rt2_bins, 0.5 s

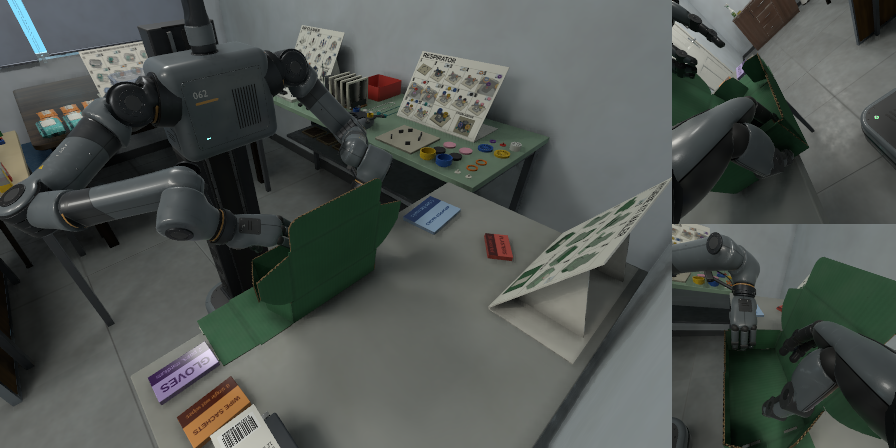R 485 -111 960, -22 35 -91, 59 79 16, 68, tips 17 4 124, 27 89 125, 6 89 124, -16 89 121. L 448 103 834, 0 0 -100, 0 100 0, 3, tips 17 -41 122, 25 -60 124, 6 -61 123, -14 -62 120. Base. Camera 1012 -361 1458, -62 48 -62, 64 77 -4

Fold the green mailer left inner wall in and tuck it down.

0 139 171 124 99 86 181 73 128 128 128 128 128 128 128 128 128 128 128 128 128 128 128 128 128 128 255 128 128 128 128 128 128 128 128 128 128 128 128 128 128 128
